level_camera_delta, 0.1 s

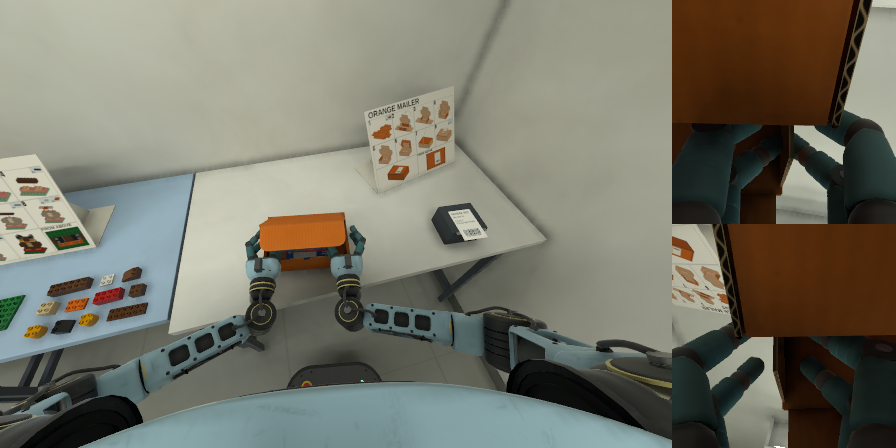R 22 535 357, -6 -2 100, -100 -2 -6, 31, tips 18 -26 131, 19 21 130, -19 21 131, -19 -24 131. L -199 535 347, -12 -1 99, -99 5 -12, 0, tips 18 9 130, 19 -3 129, -19 -6 130, -19 7 130. Base. Head -4 54. Camera 654, 0 81 59, 100 0 0

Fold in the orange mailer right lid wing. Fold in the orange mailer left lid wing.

R515498465500500500499t500503500i500502500m500502501r500501500 L500501501501500501500t500479489i500529479m500529479r500467475 B500500500
